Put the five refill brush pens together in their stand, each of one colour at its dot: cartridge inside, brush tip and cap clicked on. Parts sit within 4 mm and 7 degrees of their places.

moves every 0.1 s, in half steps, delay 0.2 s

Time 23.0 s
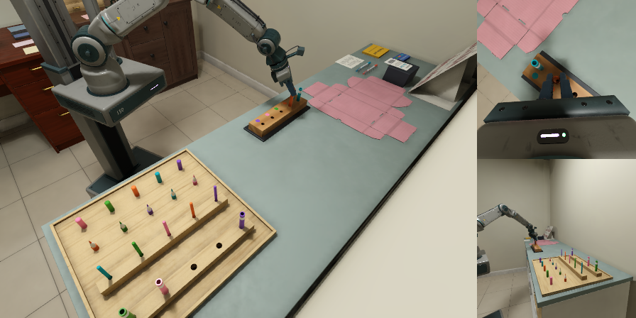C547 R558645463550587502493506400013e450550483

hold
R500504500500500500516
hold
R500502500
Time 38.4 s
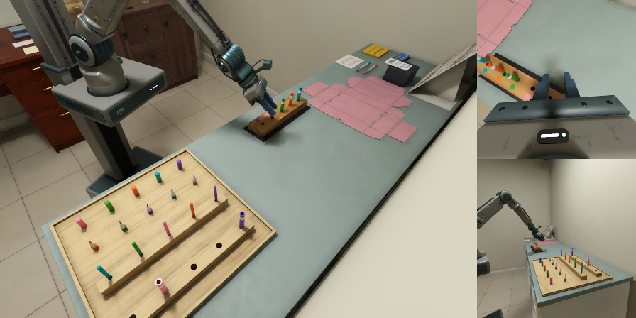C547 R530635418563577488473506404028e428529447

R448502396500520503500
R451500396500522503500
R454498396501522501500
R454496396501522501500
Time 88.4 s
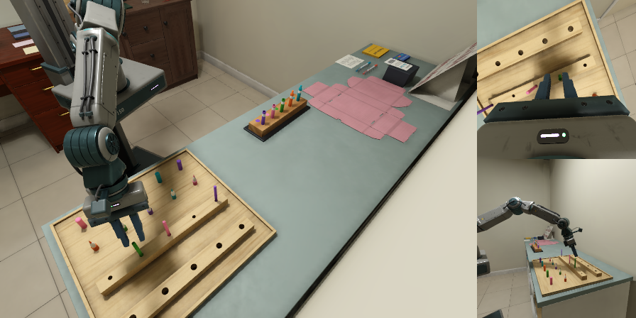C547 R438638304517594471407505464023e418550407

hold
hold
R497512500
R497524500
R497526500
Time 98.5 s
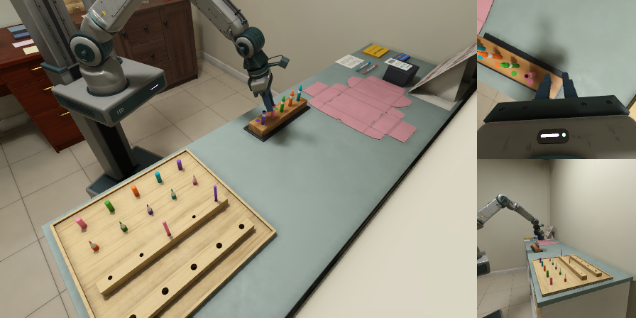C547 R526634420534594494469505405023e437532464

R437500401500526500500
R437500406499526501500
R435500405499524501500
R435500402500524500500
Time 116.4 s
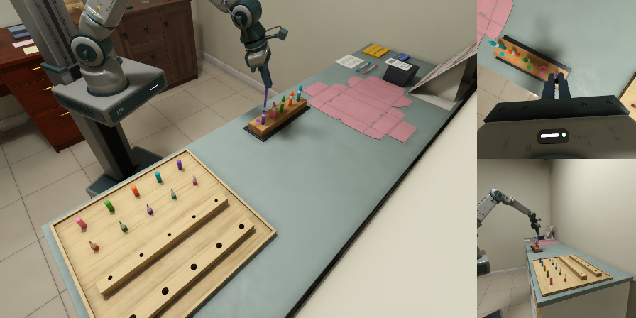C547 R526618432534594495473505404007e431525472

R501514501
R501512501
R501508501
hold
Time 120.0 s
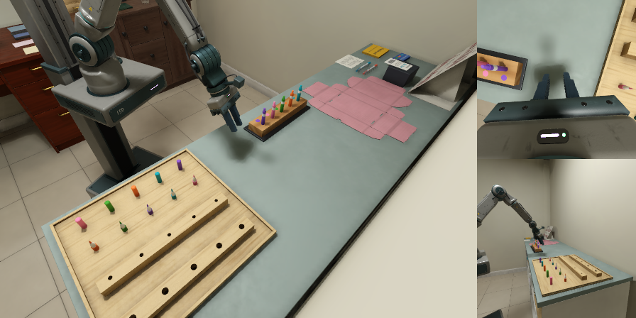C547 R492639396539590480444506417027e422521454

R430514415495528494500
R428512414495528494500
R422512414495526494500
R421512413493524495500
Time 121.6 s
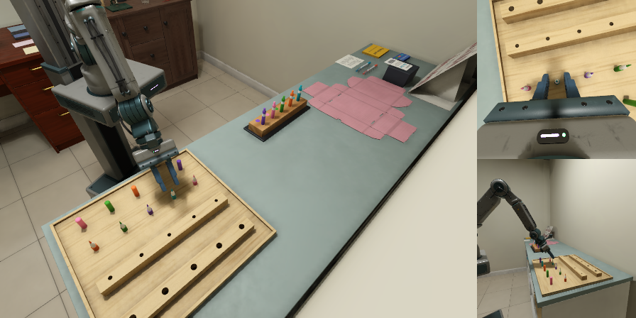C547 R449650350534584458416506445029e401526419

R500540500e495526464
R499554499e499534460
R500552500e502534463
R499544501e501530469
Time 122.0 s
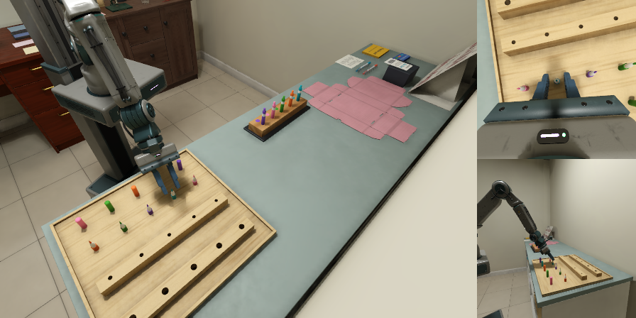C547 R449657350534584458416506445029e400531414

R500530500e502522479
R501516501e501512489
Re499504496
hold
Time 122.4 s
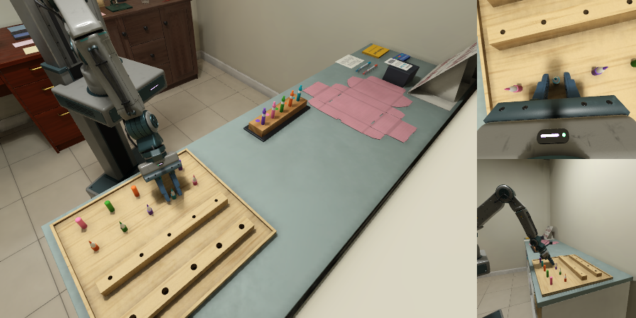C547 R450664350534584458416506445029e401535409

hold
R500500500500500500472
hold
hold
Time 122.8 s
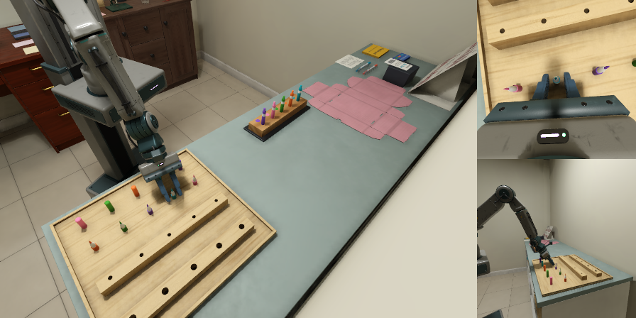C547 R449664350534584458416506445023e401535409

hold
R500498500
R500486500
R501474499
R500478500
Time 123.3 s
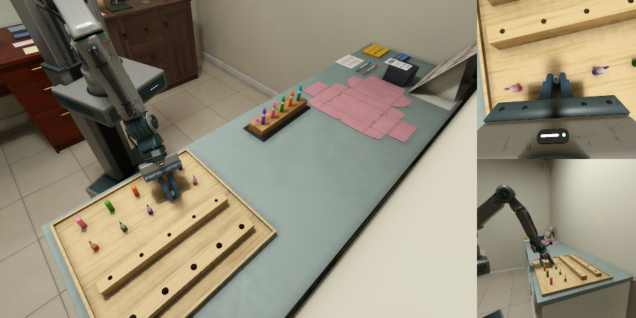C547 R449663350534584458416506445013e401535409

hold
R500500500
hold
R501496501
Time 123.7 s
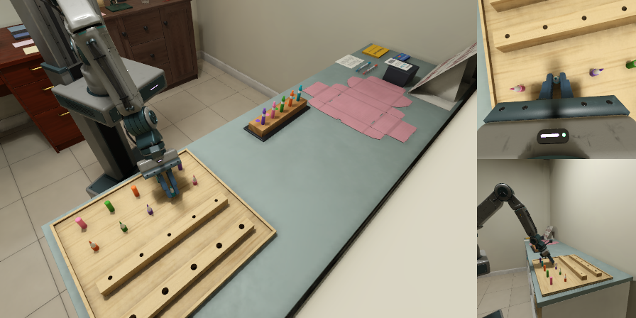C547 R450660350534584458416506445013e400533411

R507476507
R515454519
R536442543500496500500
R556444562500492500500
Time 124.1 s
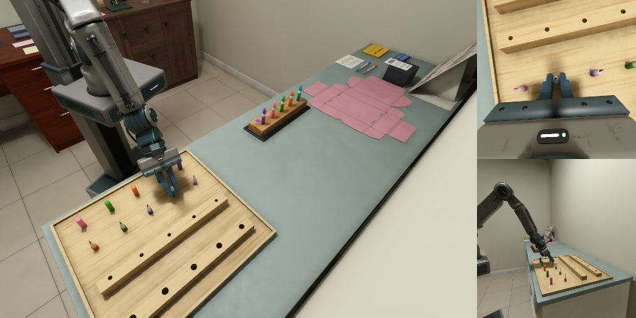C547 R451655352534584458416506445013e401529416

R570454574500488500500
R573466580500486500500
R575474580500484500500
R578476583500480500500
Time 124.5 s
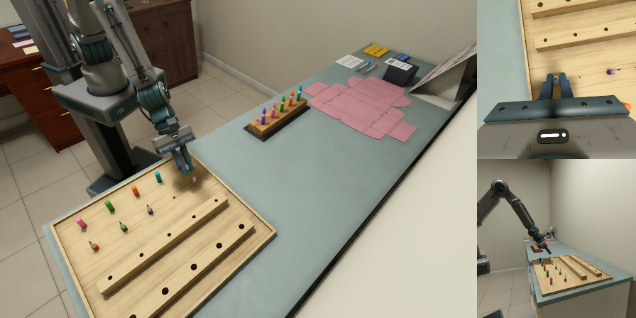C547 R467645368538584461422506438013e409522431

R579478587500478500500
R578482592500478500500
R578484592500478500500
R575482591500476500500
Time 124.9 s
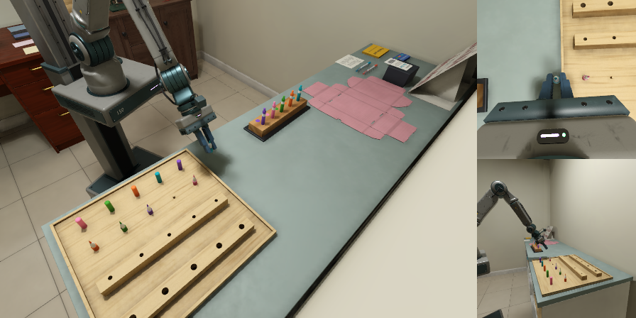C547 R484640387543584467433506426013e416520444

R575484586500474500500
R577486582500474500500
R580488582500474500500
R581486586500474500500
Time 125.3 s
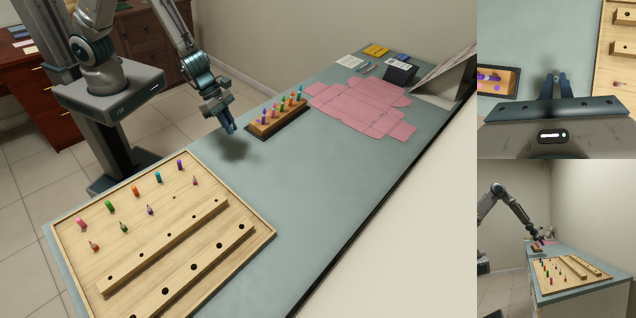C547 R499637402548584475445506416013e421521454

R579484587500474500500
R575480589501474499500
R575480589501474499500
R576480590500476500500
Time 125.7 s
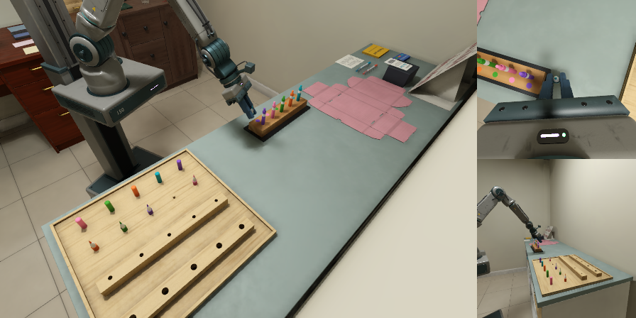C547 R519634422552584486464506407013e427523463

R581484592499476499500e532524550
R581484589499476499500e533528545
R578484586500478500500e534530537
R579484585500480500500e534534534
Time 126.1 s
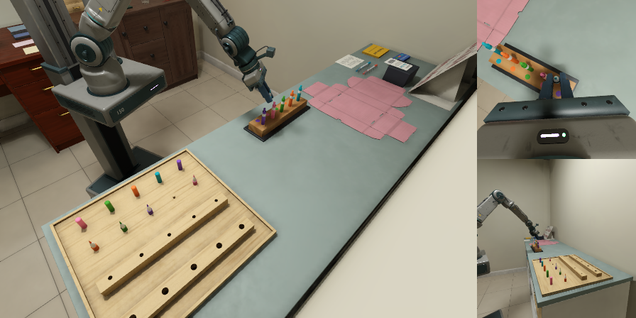C547 R535630439554584493479506402013e433528473

R581484586501482499500e537540534
R581486586501482499500
R578494586500484500500
R572504583499488499500
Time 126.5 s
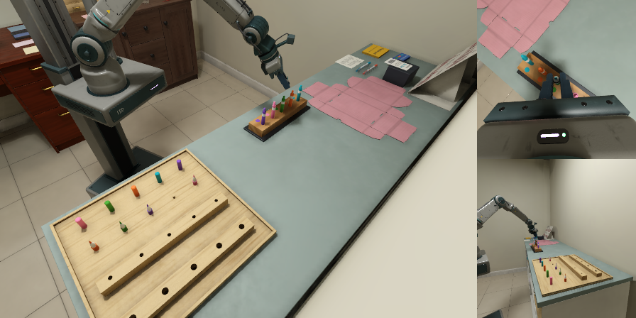C547 R552627457554584501493506400013e441536480

R562520571
R548530553501498499500
R528534531
R512528513
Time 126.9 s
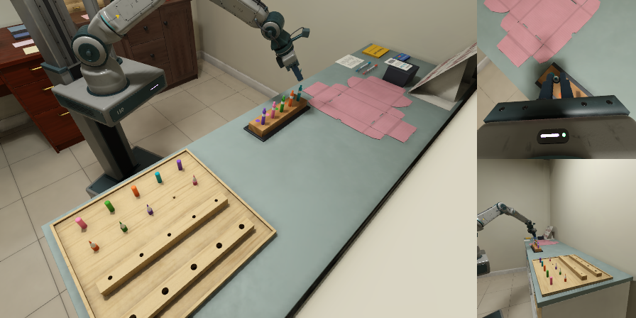C547 R566631472554584504499506400013e449549487

R503516503
hold
hold
hold
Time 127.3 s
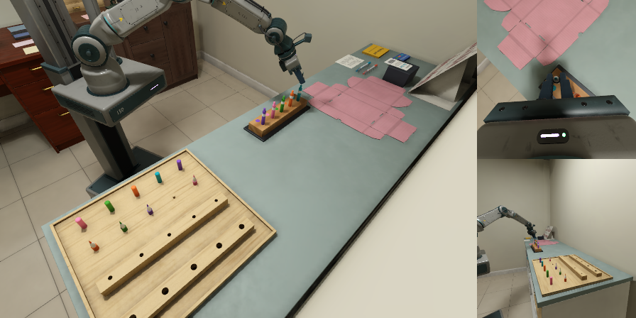C547 R568635474554584505499506400013e451553487

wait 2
R501508499
R503516497
R503518497
R501514499
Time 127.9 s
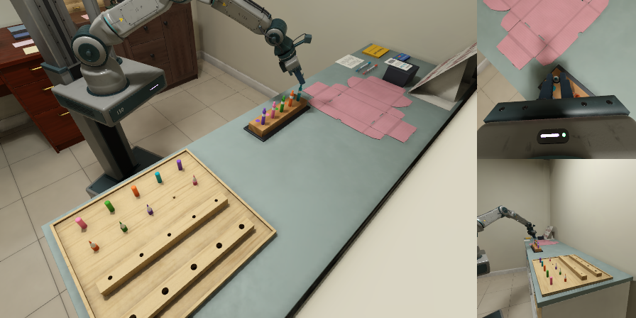C547 R568637474554584505499506400013e452554487

hold
hold
hold
R500506500
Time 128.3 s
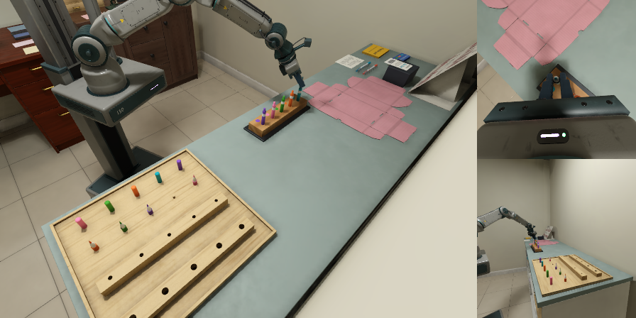C547 R568638474554584505499506400013e452554487

R500514500
R501518499
R500516497
R499512499
R500510500
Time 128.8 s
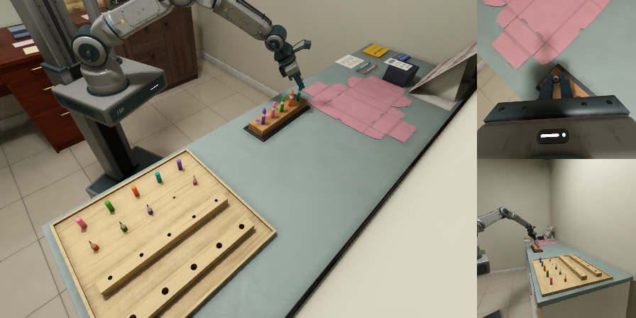C547 R568641473554584505499506400013e453556486

R500500500
R501492501
R501490501
hold
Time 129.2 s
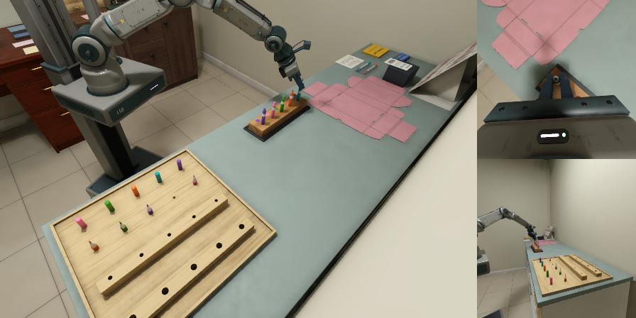C547 R568641473554584505499506400013e453555486

hold
hold
hold
R500504500
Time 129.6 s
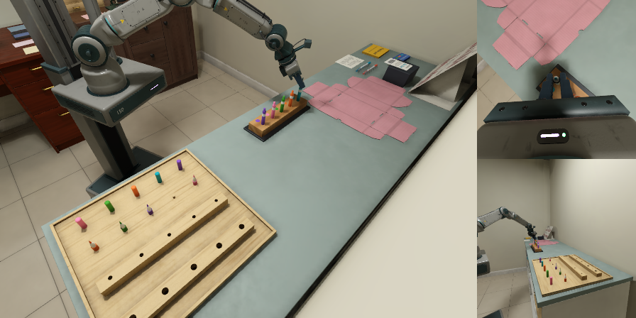C547 R568639474554584505499506400013e452555487

R500508500
hold
R500502500500500500515
hold
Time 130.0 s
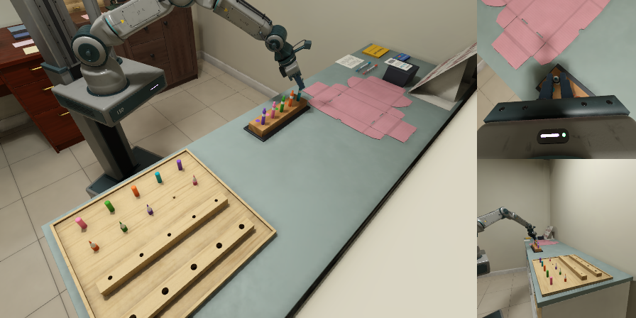C547 R568641474554584505499506400013e453556486

hold
hold
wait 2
R500472500
R500446500
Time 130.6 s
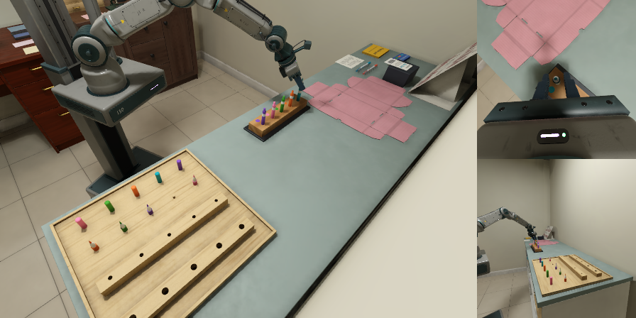C547 R568641474554584505499506400028e453556486

R499436501
R494444497
R478462479
R457478458500502500500
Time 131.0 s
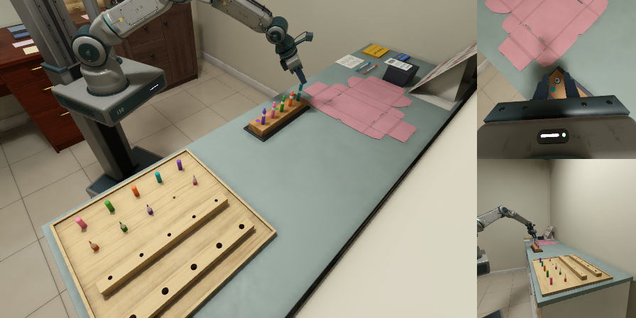C547 R568631474554584505499506400028e450551487

R439494436499508501500
R429502424500512503500e463446480
R422506417500514503500e462448475
R419506411501516504500e462452470
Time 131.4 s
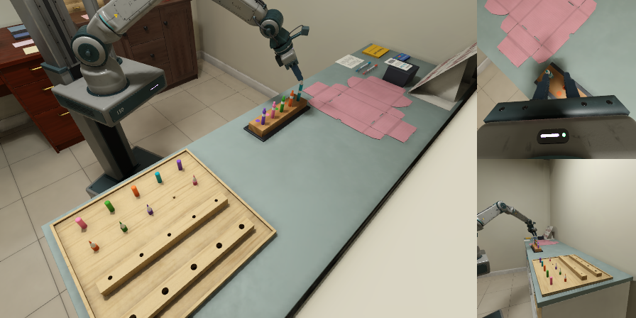C547 R558627464554584502495506400028e443539483

R419506408501518504500e466458469
R421510407500518506500
R422512408500520506500
R422514411501522504500
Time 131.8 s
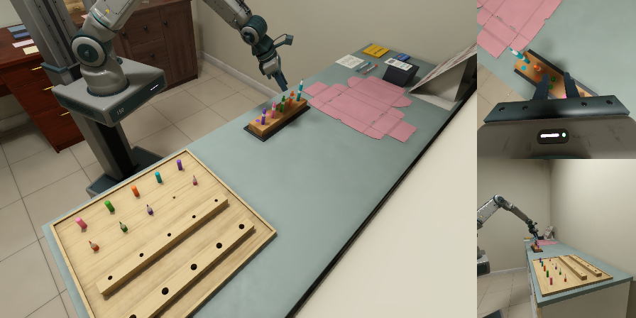C547 R539628443551586495481506402028e435530476

R421512413501524504500
R418510413500524506500
R418510413501524507500
R419508411503524506500
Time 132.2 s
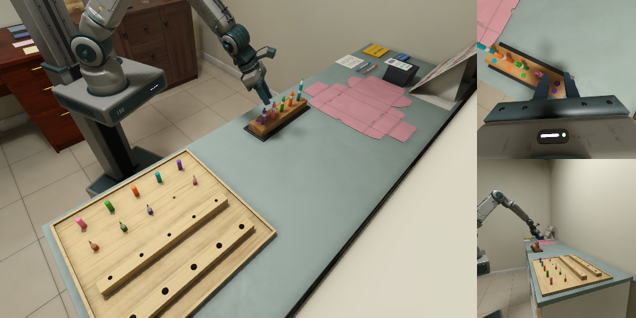C547 R521631424547587488465506406028e429525470

R418506410501526504500
R415504412501526504500
R416504411503526506500
R421506407503526506500
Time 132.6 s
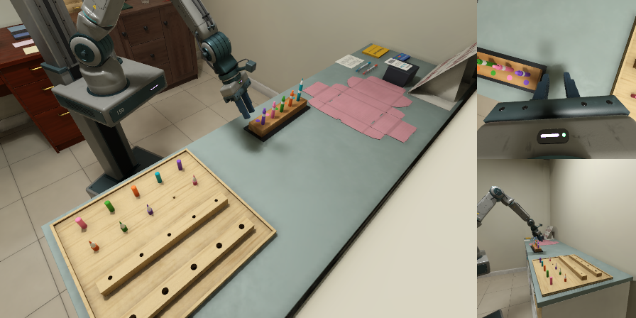C547 R502632406542589481448506415028e424521464

R421512407503526506500e496500474
R418512410504528504500e496502471
R415512412504528504500e495504467
R415512412503526503500e495504464
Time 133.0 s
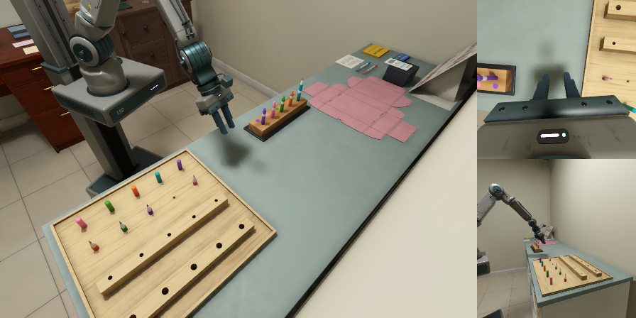C547 R486634389535591476435505425028e422520457

R416508414503526503500e495504464
R416504417504526504500e492506464
R413506417504526504500e492508461
R412512418503524503500
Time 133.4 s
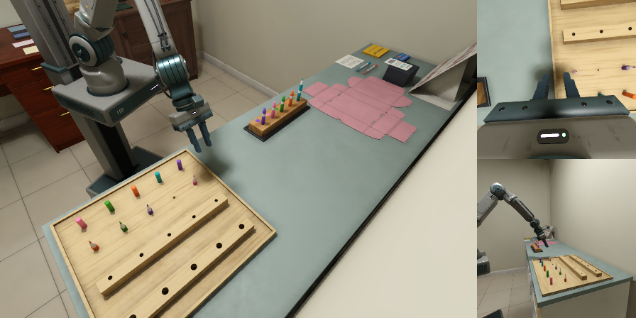C547 R465636370527592472420506441028e420521450

R415512415503524503500
R416512414503524503500
R418510415504522502500
R420510418504520502500
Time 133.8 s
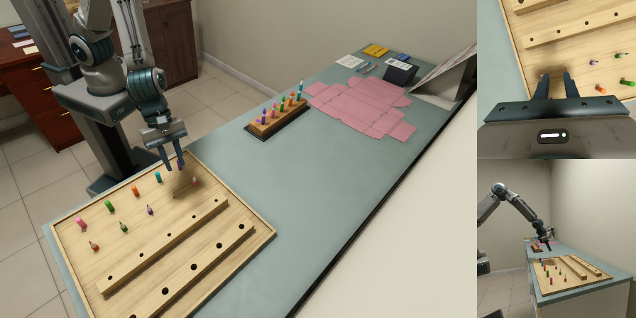C547 R448638355520593471411505454028e419524439

R420508418504520502500
R419510420503518503500e495530447
R418510418501516501500
R419512420501516501500
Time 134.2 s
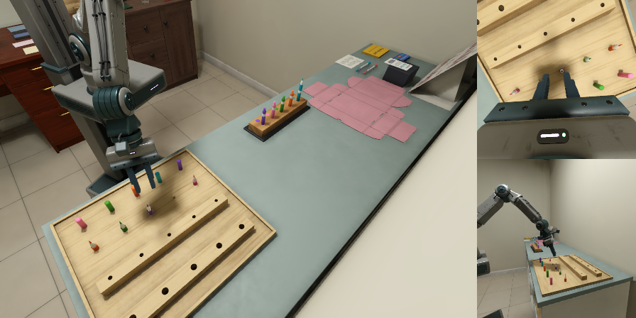C547 R431640338515595471405505468028e417529427

R418512418501514501500
R423516421501510501500
R435524435
R451532450
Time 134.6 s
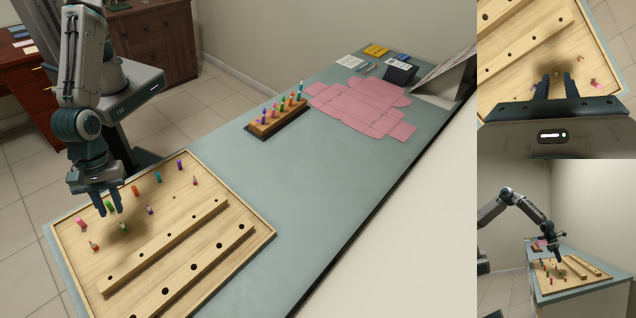C547 R411643320510595471402504479028e412537414

R472532469499500499500
R485528484
R496516496
hold
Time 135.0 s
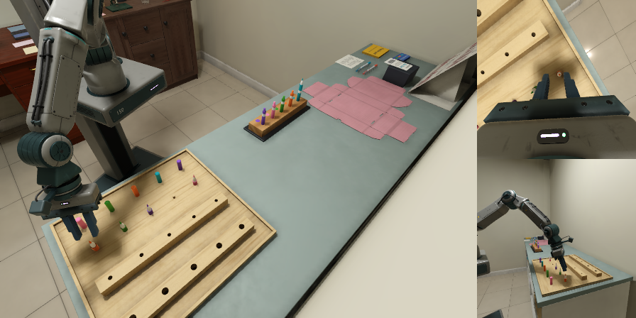C547 R404649312511595471402505480028e408543406

R500498500500500500500
hold
R500500500
R500504500
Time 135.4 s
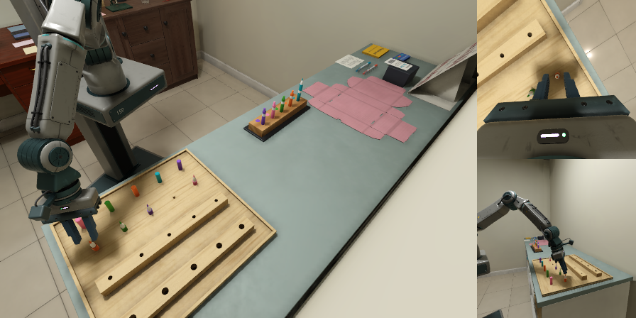C547 R404651312511595471402505480028e408543406

R501518499
R502536496
R503550494
R503552494e507532480
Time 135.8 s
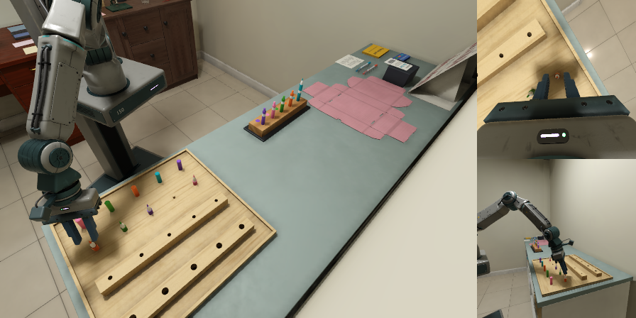C547 R404654312511595471402505480028e408545404

R500544497
R501532499
R500516500
hold
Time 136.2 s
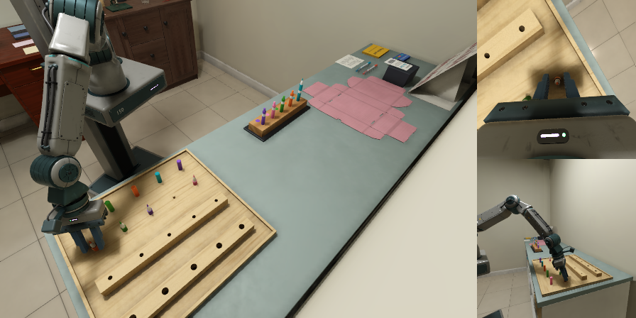C547 R404664311511595471402505480028e408551401

hold
R500500500500500500472
R500500500
hold
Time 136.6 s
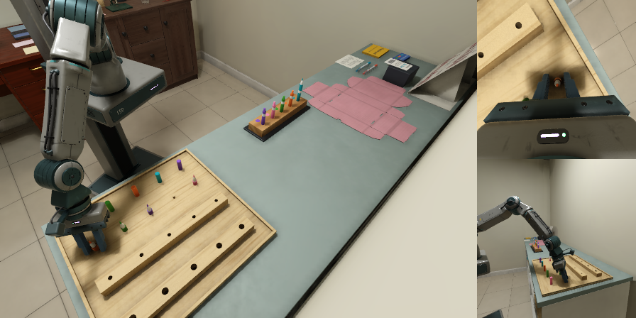C547 R404664311511595471402505480028e408551400

hold
R501496501
R500482500
R500470500
R500476500
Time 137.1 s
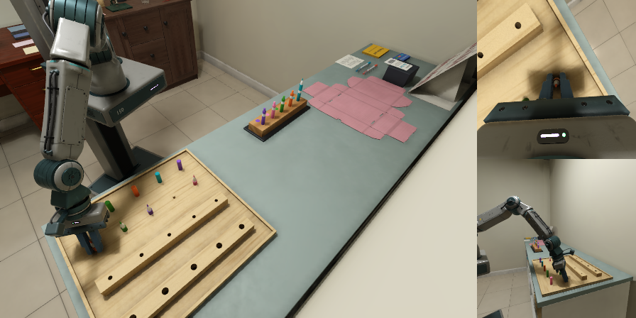C547 R404664311511595471402505480013e408550401

hold
R499500499
hold
R500496500
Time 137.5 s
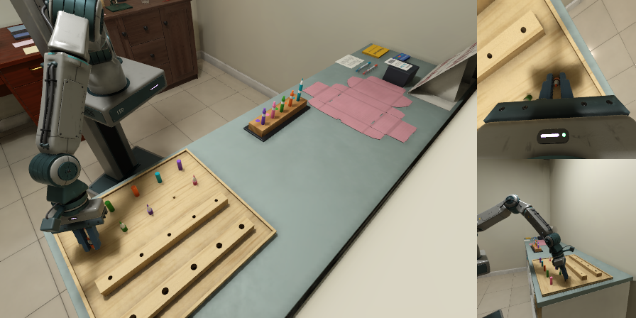C547 R404660311511595471402505480013e408549402

R505478506
R516458515
R535446538500496500500
R554448562500494500500
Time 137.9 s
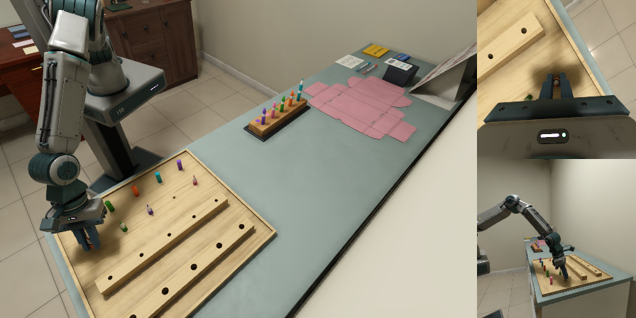C547 R405657311511595471402505480013e409546404

R566458575500490500500
R571470581501486501500
R574478581501484501500e527464562
R575482580500484500500e524470562
